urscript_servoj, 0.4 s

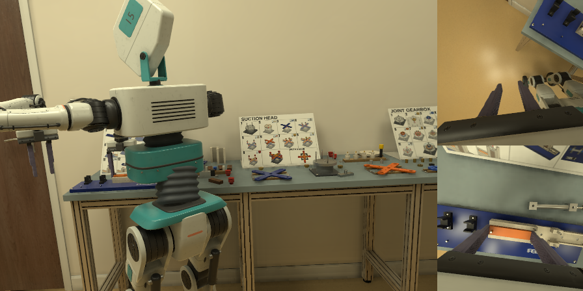R joints 80 7 -89 89 -100 90 -61, 416 35 50, 0 -1 -100, -59 -81 0, 111. L joints 72 96 -62 133 -81 96 -142, 287 386 159, 0 0 -100, 1 -100 0, 45. Torso joints 362. Base. Camera -1038 510 434, 80 -57 -18, -59 -81 -5
servoj([1.3947, 0.1160, -1.5471, 1.5532, -1.7490, 1.5778, -1.0724]) # right
rq_move(34) # right
servoj([1.2619, 1.6784, -1.0783, 2.3128, -1.4209, 1.6833, -2.4804]) # left
rq_move(166) # left
set_torso([0.362])
set_base([0.000, 0.000, 0.0000])

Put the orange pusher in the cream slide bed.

servoj([1.3815, 0.1151, -1.5590, 1.5496, -1.7624, 1.5632, -1.0726]) # right
rq_move(54) # right
